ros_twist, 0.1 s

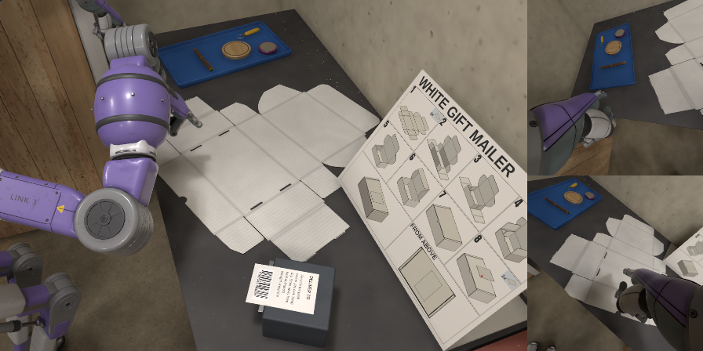R 440 -264 973, -40 19 -90, 86 -26 -44, 0, tips 26 84 87, 27 144 97, 5 40 64, -10 38 59. L 531 71 971, -45 -11 -89, -86 -21 46, 0, tips 26 -83 87, 27 -143 96, 6 -40 64, -10 -38 58. Base. Camera 99 -916 1615, 48 48 -74, 71 -71 0

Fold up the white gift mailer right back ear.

right_twist: {linear: {x: 0.000, y: 0.000, z: 0.000}, angular: {x: 0.00, y: 0.00, z: 0.00}}
right_gripper: {position: 0.000}
right_thumb: {thumb_x: 0.000, thumb_y: 0.000, thumb_z: 0.000}
right_index: {index_x: 0.000, index_y: 0.000, index_z: 0.000}
right_middle: {middle_x: 0.000, middle_y: 0.000, middle_z: 0.000}
right_ring: {ring_x: 0.000, ring_y: 0.000, ring_z: 0.000}
left_twist: {linear: {x: 0.000, y: 0.000, z: 0.000}, angular: {x: 0.00, y: 0.00, z: 0.00}}
left_gripper: {position: 0.000}
left_thumb: {thumb_x: 0.000, thumb_y: 0.000, thumb_z: 0.000}
left_index: {index_x: 0.000, index_y: 0.000, index_z: 0.000}
left_middle: {middle_x: 0.000, middle_y: 0.000, middle_z: 0.000}
left_ring: {ring_x: 0.000, ring_y: 0.000, ring_z: 0.000}
cmd_vel: {linear: {x: -0.008, y: -0.159}, angular: {z: 0.06}}
